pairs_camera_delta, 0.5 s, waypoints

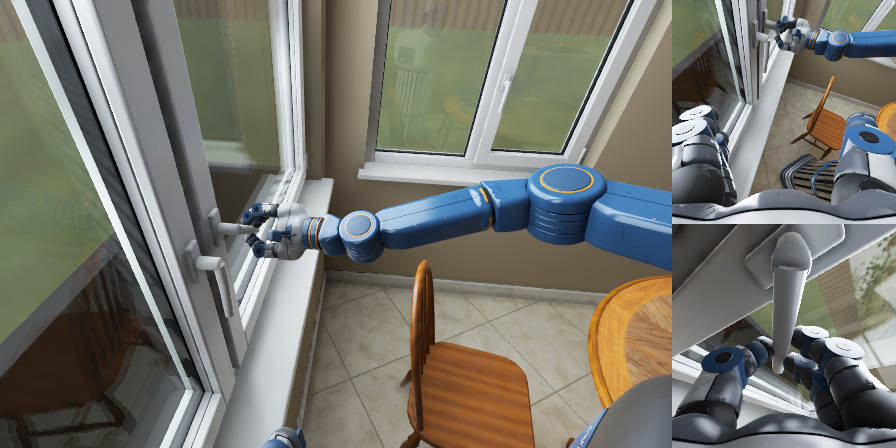R -157 9 661, -93 -6 36, 6 -100 -3, 10, tips 0 -20 117, 15 14 117, -15 10 115. L -104 173 224, -3 -12 99, 96 -27 0, 115, tips 0 72 116, 15 -71 117, -15 -71 117. Camera 1632, 3 -80 -59

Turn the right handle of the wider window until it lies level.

R: position x=+0 y=-36 z=-9 rotation rx=+22.0 ry=+1.7 rz=-0.1 grip=-10 thumb thumb_x=+0 thumb_y=+13 thumb_z=-7 index index_x=+1 index_y=-8 index_z=-5 middle middle_x=+1 middle_y=+0 middle_z=+1 | L: position x=+0 y=+0 z=+0
